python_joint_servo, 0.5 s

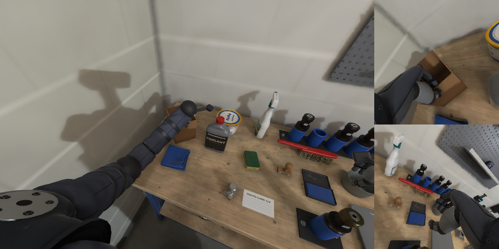R joints 84 79 -91 122 -140 66 -106, 524 -374 262, 16 -5 -99, 94 -31 17, 35, tips 15 22 124, 21 72 125, 4 72 125, -13 73 122, -27 74 109. L joints 38 16 -26 81 -3 -87 54, 658 253 135, 3 2 -100, -81 -58 -3, 0, tips 15 -37 124, 21 -51 126, 4 -51 124, -12 -47 122, -28 -49 109. Torso joints 880. Camera 126 30 695, 66 27 -70, 37 -93 0
right.servo_j([1.458, 1.374, -1.596, 2.134, -2.444, 1.146, -1.842])
right.gripper.move(0.035)
right.move_thumb(0.015, 0.022, 0.124)
right.move_index(0.021, 0.072, 0.125)
right.move_middle(0.004, 0.072, 0.125)
right.move_ring(-0.013, 0.073, 0.122)
right.move_little(-0.027, 0.074, 0.109)
left.servo_j([0.664, 0.286, -0.455, 1.414, -0.047, -1.522, 0.940])
left.gripper.move(0.000)
left.move_thumb(0.015, -0.037, 0.124)
left.move_index(0.021, -0.051, 0.126)
left.move_middle(0.004, -0.051, 0.124)
left.move_ring(-0.012, -0.047, 0.122)
left.move_little(-0.028, -0.049, 0.109)
torso.move(0.880)

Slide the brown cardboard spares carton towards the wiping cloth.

right.move_index(0.022, 0.072, 0.126)
right.move_ring(-0.012, 0.072, 0.122)
right.move_little(-0.027, 0.075, 0.109)
left.servo_j([0.665, 0.285, -0.455, 1.411, -0.046, -1.522, 0.938])
left.gripper.move(0.005)
left.move_thumb(0.015, -0.033, 0.124)
left.move_index(0.021, -0.056, 0.126)
left.move_middle(0.004, -0.056, 0.124)
left.move_ring(-0.013, -0.052, 0.122)
left.move_little(-0.028, -0.054, 0.109)
